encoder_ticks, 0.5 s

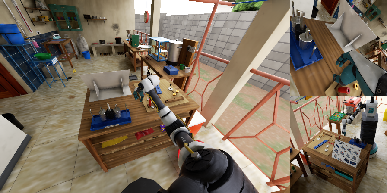R joints 33 36 94 40 -87 -3, 559 -417 942, 0 0 -100, 99 12 0, 33, tips 15 23 124, 24 71 125, 6 71 125, -10 40 66, -21 39 60. Torso joints 320. Base. Head -40 36. Camera 86 -62 1432, 59 -52 -62, -64 -76 3
2429,2458,3123,2503,1058,2009,33,15,23,124,24,71,125,6,71,125,-10,40,66,-21,39,60,320,0,0,2048,1592,2452

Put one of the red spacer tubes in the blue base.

2435,2585,2955,2660,1160,1862,33,15,23,124,24,71,125,6,71,125,-10,40,66,-21,39,59,319,0,0,2048,1592,2452
